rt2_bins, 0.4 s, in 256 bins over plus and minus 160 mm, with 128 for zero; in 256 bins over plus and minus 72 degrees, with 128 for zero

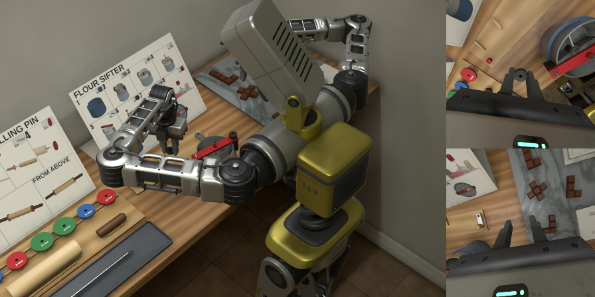R 465 -251 190, 34 -3 -94, -7 -100 0, 36. L 427 130 152, 0 0 -100, -88 -47 0, 24. Base. Camera -673 900 1475, 53 -47 -71, -71 -71 -6

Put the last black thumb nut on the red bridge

0 128 128 128 128 128 128 171 87 98 142 128 128 149 222 128 128 128
